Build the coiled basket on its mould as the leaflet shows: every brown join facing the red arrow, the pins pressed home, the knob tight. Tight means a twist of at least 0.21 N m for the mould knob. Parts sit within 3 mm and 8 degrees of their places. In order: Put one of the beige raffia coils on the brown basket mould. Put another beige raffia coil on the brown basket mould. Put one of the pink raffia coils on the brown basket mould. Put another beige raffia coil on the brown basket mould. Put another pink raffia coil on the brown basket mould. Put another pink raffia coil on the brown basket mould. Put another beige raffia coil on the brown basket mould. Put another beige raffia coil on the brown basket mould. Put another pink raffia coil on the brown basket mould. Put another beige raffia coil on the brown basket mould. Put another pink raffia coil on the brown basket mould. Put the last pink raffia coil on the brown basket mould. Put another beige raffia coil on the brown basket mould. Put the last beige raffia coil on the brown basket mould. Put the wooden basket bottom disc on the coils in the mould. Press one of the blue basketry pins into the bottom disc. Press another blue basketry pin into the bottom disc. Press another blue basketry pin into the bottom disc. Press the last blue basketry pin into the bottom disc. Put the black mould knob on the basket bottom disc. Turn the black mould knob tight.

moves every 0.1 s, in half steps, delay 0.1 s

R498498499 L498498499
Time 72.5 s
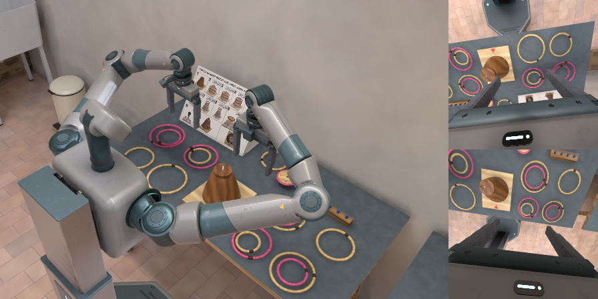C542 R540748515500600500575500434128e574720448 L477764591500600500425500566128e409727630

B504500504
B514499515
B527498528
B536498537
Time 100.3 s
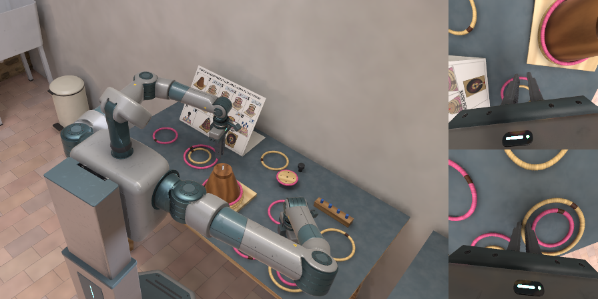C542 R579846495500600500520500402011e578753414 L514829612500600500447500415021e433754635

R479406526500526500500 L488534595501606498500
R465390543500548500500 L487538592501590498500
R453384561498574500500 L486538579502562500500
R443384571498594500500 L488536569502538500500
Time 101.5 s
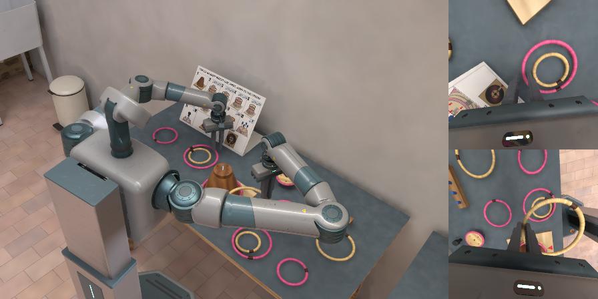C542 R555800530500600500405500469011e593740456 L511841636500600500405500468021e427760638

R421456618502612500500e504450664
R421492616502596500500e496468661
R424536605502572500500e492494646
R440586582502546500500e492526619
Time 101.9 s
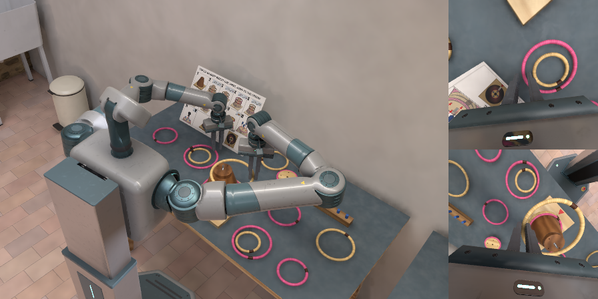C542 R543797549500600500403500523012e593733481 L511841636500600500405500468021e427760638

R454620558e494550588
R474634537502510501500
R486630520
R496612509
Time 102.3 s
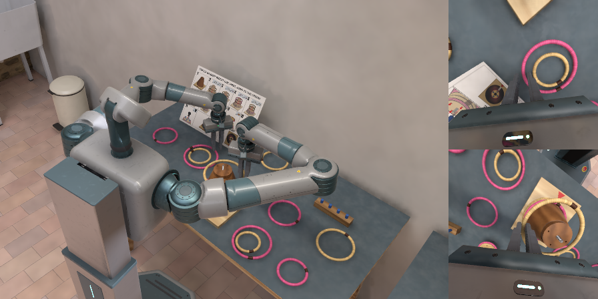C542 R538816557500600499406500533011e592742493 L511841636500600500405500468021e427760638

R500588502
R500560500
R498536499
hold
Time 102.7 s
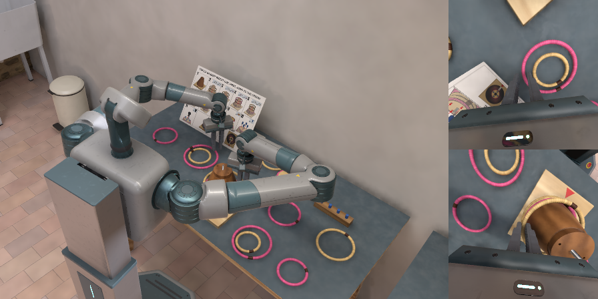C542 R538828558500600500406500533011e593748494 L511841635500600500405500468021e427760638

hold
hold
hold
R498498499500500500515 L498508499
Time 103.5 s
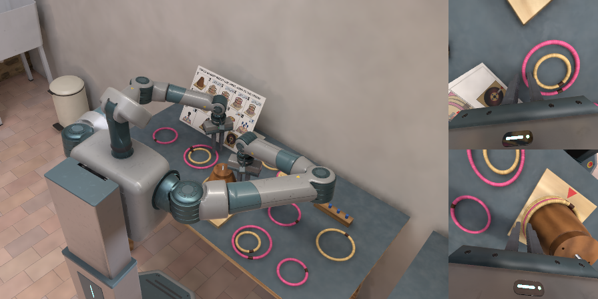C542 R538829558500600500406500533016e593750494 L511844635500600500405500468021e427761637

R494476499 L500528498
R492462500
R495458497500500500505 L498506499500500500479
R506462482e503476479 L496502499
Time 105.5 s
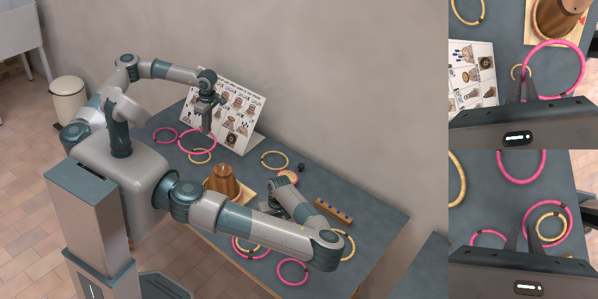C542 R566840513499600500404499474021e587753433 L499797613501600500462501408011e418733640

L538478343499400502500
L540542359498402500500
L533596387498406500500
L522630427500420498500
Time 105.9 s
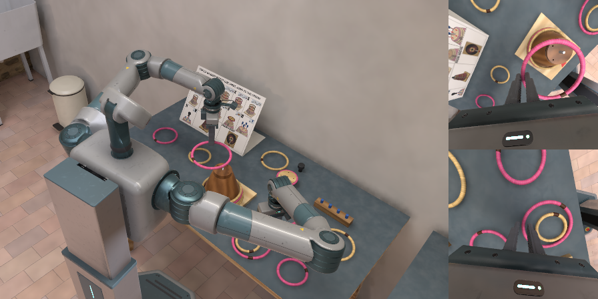C542 R566840512499600500403499474021e587753433 L506800590499600501515501401011e433730633

L513638458500438498500
L507624478500462498500
L503602487500480498500
L501570494
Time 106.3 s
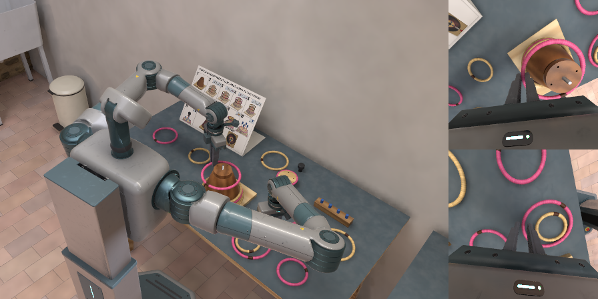C542 R566840513499600500404500474021e587753433 L508819585499600500541500409011e438739632

L497542497
L496520501
L496508501
hold
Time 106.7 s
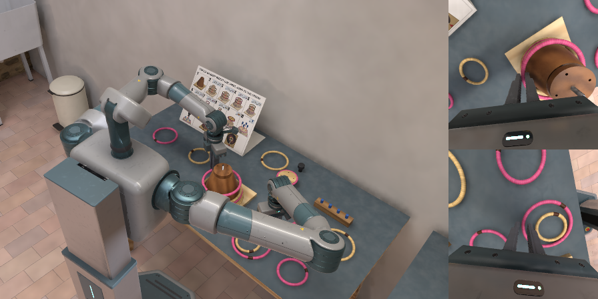C542 R566840513499600500404500474021e587753433 L508827585500600500543500410011e439745632

hold
hold
R498508499 L498498499500500500514
R498520499 L498498499500500500505
R498534499
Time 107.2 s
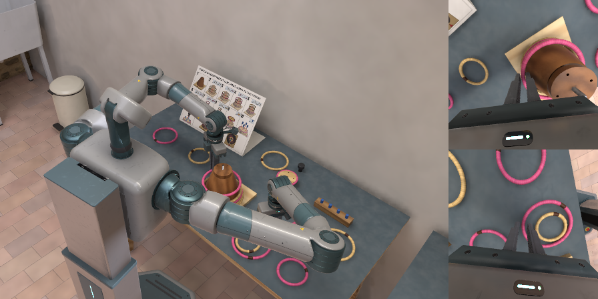C542 R566841513499600500404499474021e587754433 L508827585500600500543501410025e439745632

R500542498 L499498494
R498538499 L497488497
R496528501 L497476497
L496464499
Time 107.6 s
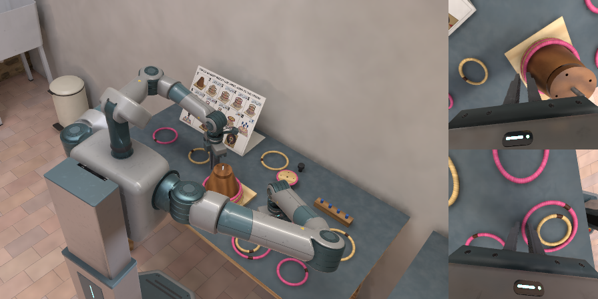C542 R566847512499600500404499474021e588755434 L508826584500600500543500410016e439745632

R496506501500500498479 L492460500500500500504
L472464513
L448474531
L415490556500506500500
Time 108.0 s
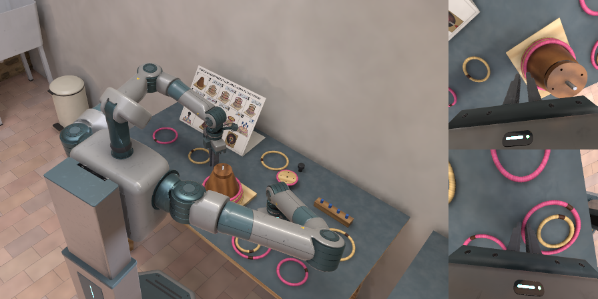C542 R566849513500600500403500474012e588756435 L507821585500600500543500410016e438741633

L386504575500514500505e380502549
R498488499 L369518587500530500500e356506551
R496474499 L362528593500544500500e342512546
R489444497500502500500 L358534596500558500500
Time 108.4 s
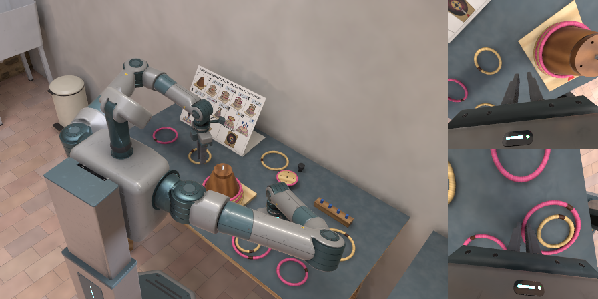C542 R566848513500600500404500474012e588755435 L489821597500600500534500406021e413741642

R481416496 L357538596500566500500
R467382498500508500500 L357538598500570502500
R455358503500514500500e503466505 L357540600500570502500e332520503
R442346516500522500500 L359540600500568502500
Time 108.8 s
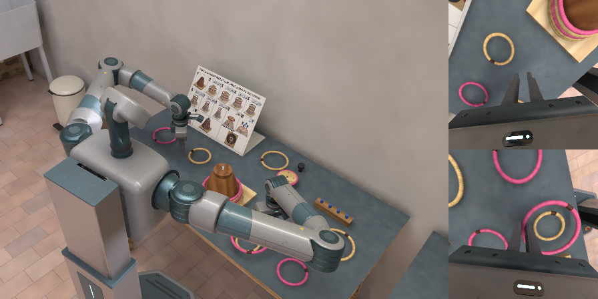C542 R563837512500600500403500475012e587753433 L469827611501600500503500400021e392745645

R432344533498528500500 L359542598500566502500
R426352553498532500500e532440606 L358546596500554502500
R423358572498536500500e533424636 L362546593500542500500
R422372595498536500500 L379540578500526500500
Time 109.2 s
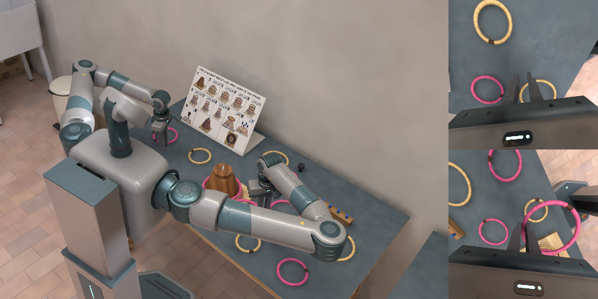C542 R552810518500600501400500491012e591743445 L444835629500600500465500406021e359749642

R423390615498536500500 L400532563
R432424638499536502500 L432524541
R446464651500536502500 L458518522
R464524642500536502500e489484661 L480510509
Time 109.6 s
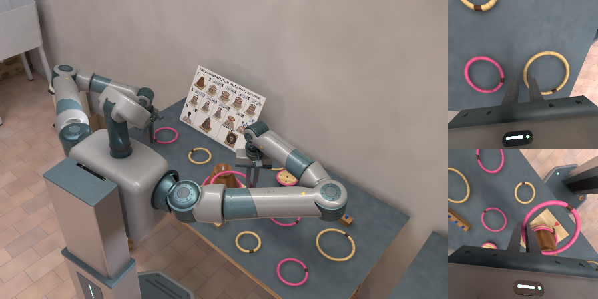C542 R542795534500600500400500509012e593733467 L430840638500600500457500410021e347751638

R477580619502534500500
R489622581502528500500
R495638547504522499500
R495628522
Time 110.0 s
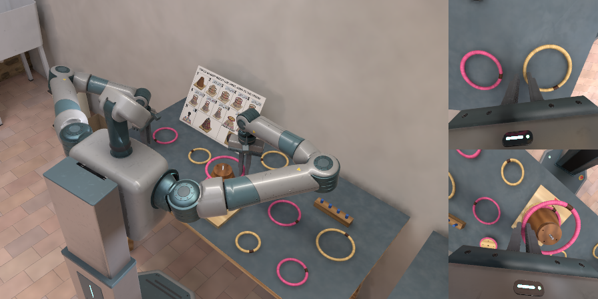C542 R537806556500600499404500529012e592737493 L427841640500600500457500410021e345752637

R496606509e502560518
R497574503e501536512 L500498498
R496546501e501522506
hold
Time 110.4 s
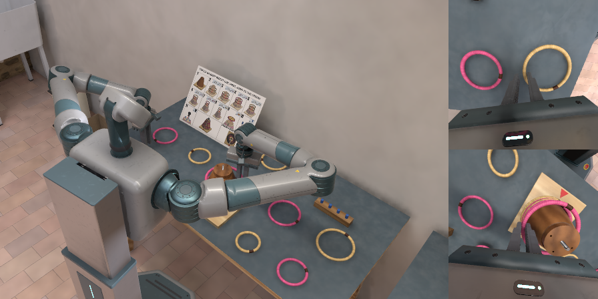C542 R537822558500600500406500533012e592744495 L427841640500600500457500410021e345751637

hold
hold
hold
hold
hold
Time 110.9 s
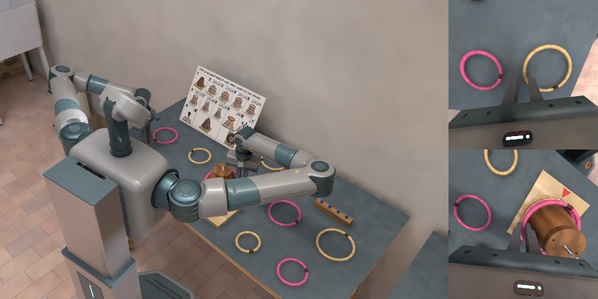C542 R536824558500600500406500533012e592745495 L427841640500600500457500410021e345751637

R501500498
L501498498
R501500496
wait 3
R500498498500500500515
R500498498500500500505
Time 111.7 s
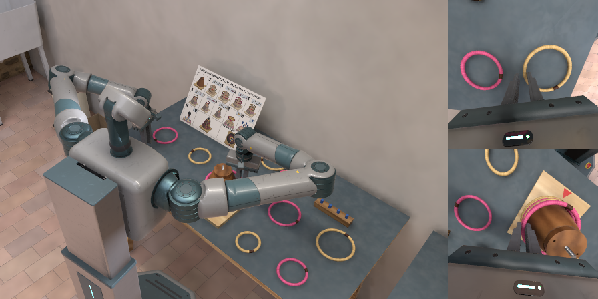C542 R537824558500600500406500533012e592745495 L427841640500600500457500410021e345751637

hold
hold
hold
R498488499
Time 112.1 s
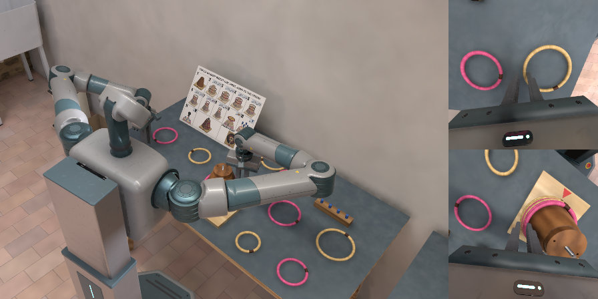C542 R537824558500600500406500533017e592745495 L427841640500600500457500410021e345751637

R498476499
R496462501
R500458498500500500504
R520464487
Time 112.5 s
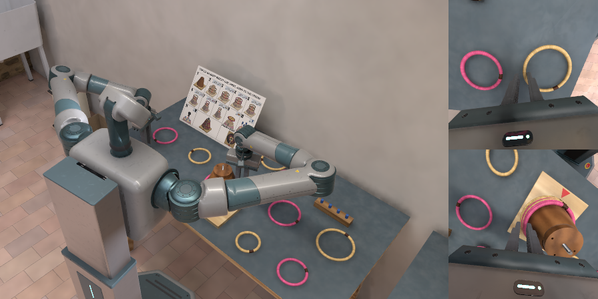C542 R536821558500600500406500533017e592743495 L427841640500600500457500410021e345751637

R547476472
R585492451500502500500
R616506433500504500500
R639520417500506500500e509520348
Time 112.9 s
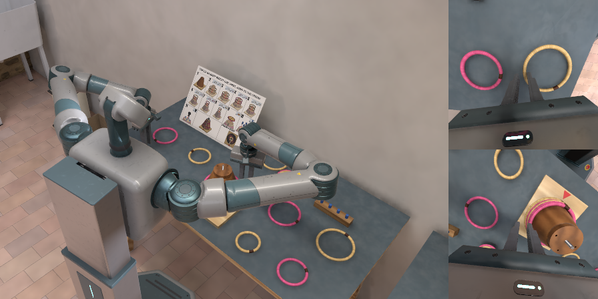C542 R542817555500600500406500533021e593742488 L427841640500600500457500410021e345751637

R647532411500508500500e501522341
R649540411500510500504e492524354 Le506496501
R648544413500512500500e486524372
R645546412500512498500 L500498498
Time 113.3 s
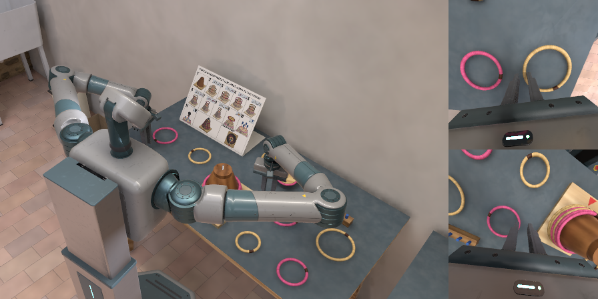C542 R568822540499600500407499538025e594746457 L427841639500600500457500410021e345751637

R645548412500512498500
R647550411500510498500
R650550415500510498500
R637550420500508498503
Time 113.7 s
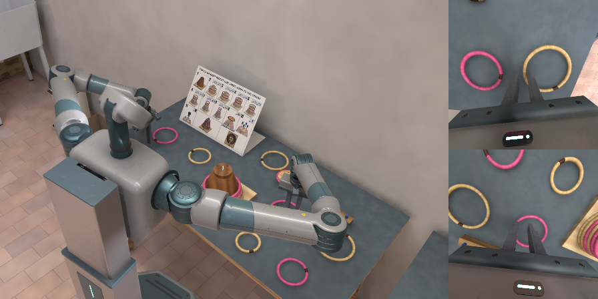C542 R589829529499600500410499543025e591749444 L428841639500600500457500410021e345751637

R620548428
R590542446499502496496
R563532464
R535520481
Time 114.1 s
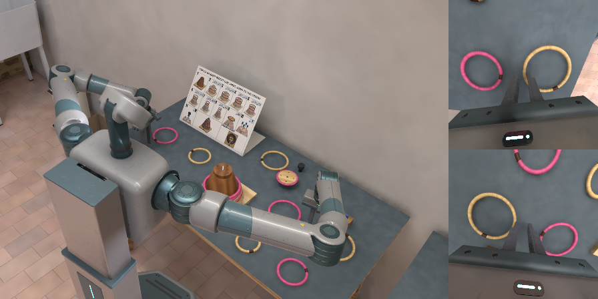C542 R611838516499600500411499546022e589752436 L428841639500600500457500410021e345751637

hold
hold
hold
hold
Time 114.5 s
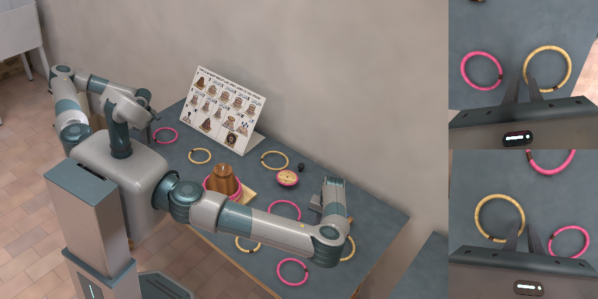C542 R614840514500600500411500546022e589753436 L428841639500600500457500410021e346751637

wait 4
R496496501
hold
hold
hold
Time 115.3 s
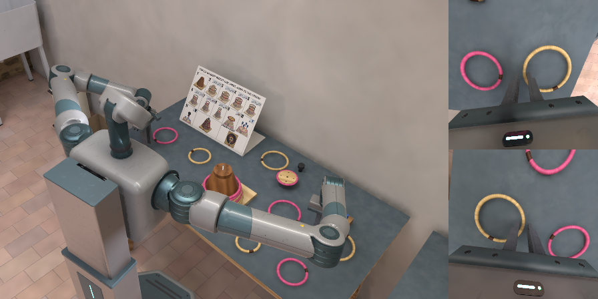C542 R614840515500600500411500546022e589753436 L428841639500600500457500410021e346751637

R498508500
R497520503e505498511
R497534505e506500517
R498540507
R497538505
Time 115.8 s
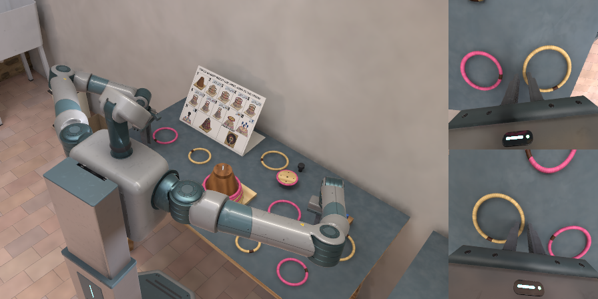C542 R614843515500600500411500546022e589752437 L428841639500600500457500410021e346751637

R497528503
R498516500502500500500
R498506499502500500478
hold
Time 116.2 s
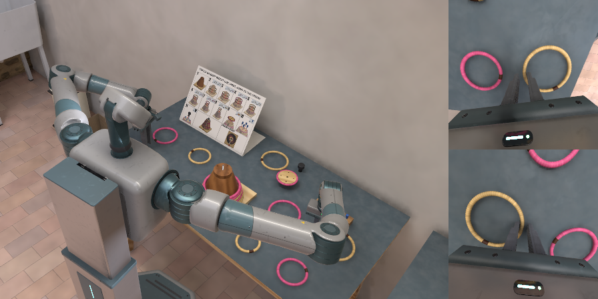C542 R614849516500600500411500546022e590753439 L428841639500600500457500410021e346751637

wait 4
R498498500
R498492500
R496480501
R491460504500498500500
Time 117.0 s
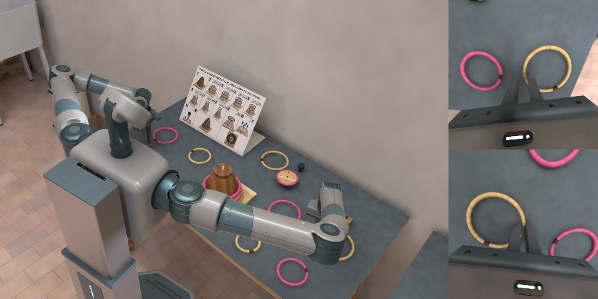C542 R613848516500600500411500546012e589753439 L428841639500600500457500410021e346751637

R481442509500492500500
R465426517500472500500
R450416524500448500500
R435412530498418500500
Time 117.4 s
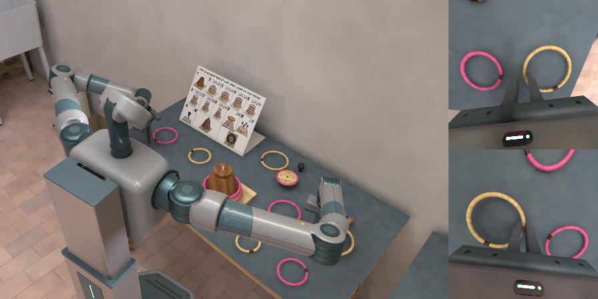C542 R610839518500600501408500538012e589752437 L428841639500600500457500410021e346751637

R424412537498396500500
R418416542498380500500e509478529
R415418547498374500500e511474538
R411422548499370502500e513470546
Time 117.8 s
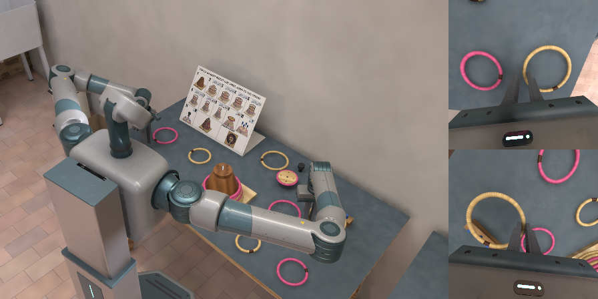C542 R599826524501600500402501482012e590748440 L428841639500600500457500410021e346750637

R411424548499370502500
R409424549500370502500
R405426552500370500500
R403430552500370500500
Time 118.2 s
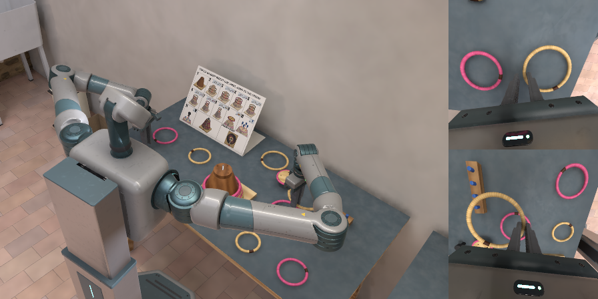C542 R585814532500600500438500421012e592744448 L428841639500600500457500410021e346751637

R403436552498368500500e513466579
R405438550498368500500
R404438548498370500500
R403442550500370502500
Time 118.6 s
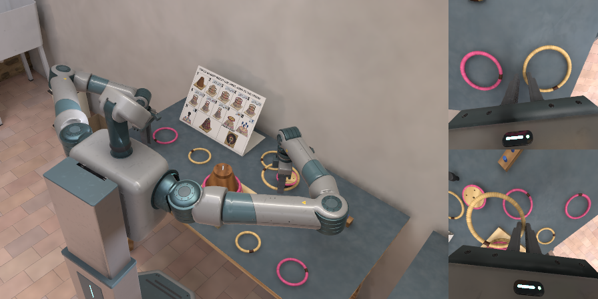C542 R571804540500600500498500400012e593740458 L428841639500600500457500410021e346751637

R400448555500370502500e501466598
R398460555500372502500e497470606
R398476555500380500500e494476611
R402504552500400500500e491490609
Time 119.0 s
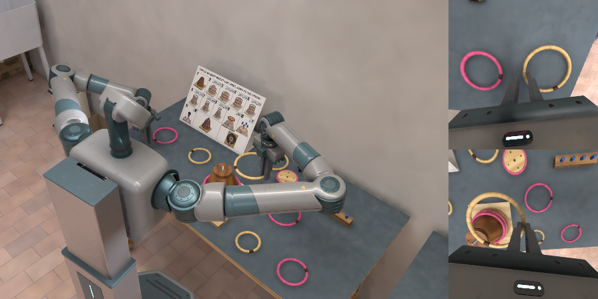C542 R556796549500600500565500424012e594735473 L428841639500600500457500410021e346751637

R409532549500424500500e490508605
R425566539500452502500e492528586
R445592530e494544567
R463604517 L500498498
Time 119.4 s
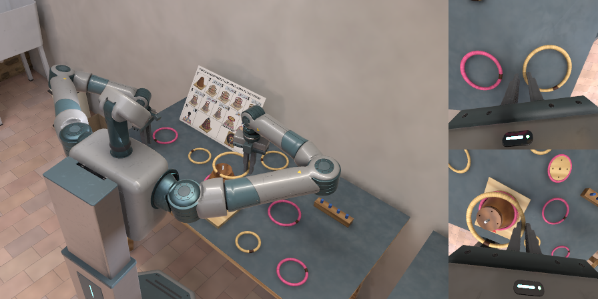C542 R540801558501600499593499464012e592736492 L427841639500600500457500410021e346751637

R475600508
R484586502
R489568498
R495546497
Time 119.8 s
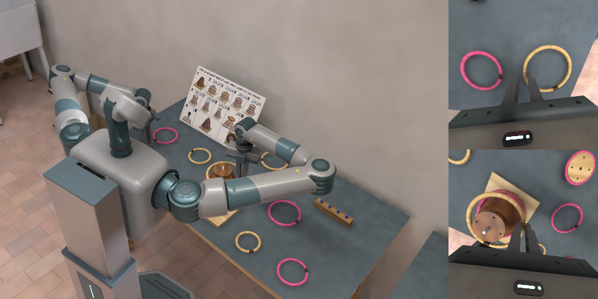C542 R536817560500600500594500467012e592745496 L428841639500600500457500410021e345750637

R497528497
hold
hold
R500500498
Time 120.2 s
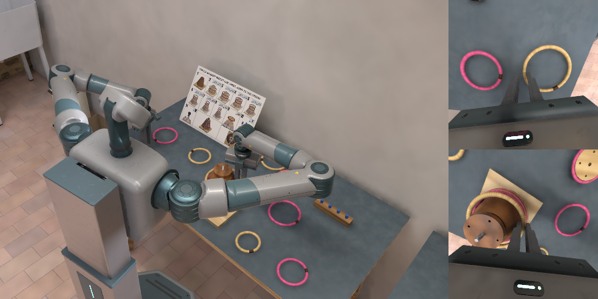C542 R535822559500600500594500467012e592747496 L427841639500600500457500410021e345750637

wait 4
R501500496
hold
hold
hold
